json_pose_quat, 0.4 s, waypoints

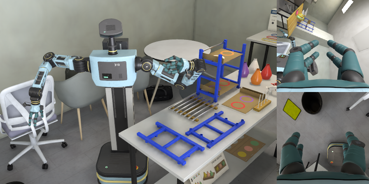R 252 -559 -6, 8 -15 -99, -100 0 -8, 112, tips 19 -66 131, 19 66 131, -19 66 131, -19 -66 131. L 384 362 464, 36 -91 19, 36 32 88, 21, tips 19 19 131, 19 -18 131, -19 -18 131, -19 18 131. Base. Camera 1833 323 1063, -88 -8 -47, -7 100 -4
{"right": {"position": [0.252, -0.559, -0.006], "rotation": [0.024, 0.702, -0.707, 0.081], "gripper": 0.112, "thumb": [0.019, -0.066, 0.131], "index": [0.019, 0.066, 0.131], "middle": [-0.019, 0.066, 0.131], "ring": [-0.019, -0.066, 0.131]}, "left": {"position": [0.384, 0.362, 0.464], "rotation": [0.769, 0.582, 0.261, -0.034], "gripper": 0.021, "thumb": [0.019, 0.019, 0.131], "index": [0.019, -0.018, 0.131], "middle": [-0.019, -0.018, 0.131], "ring": [-0.019, 0.018, 0.131]}, "base": [0.000, 0.000, 0.000]}

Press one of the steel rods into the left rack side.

{"left": {"position": [0.403, 0.395, 0.474], "rotation": [0.885, 0.353, 0.301, -0.038], "ring": [-0.019, 0.019, 0.131]}}
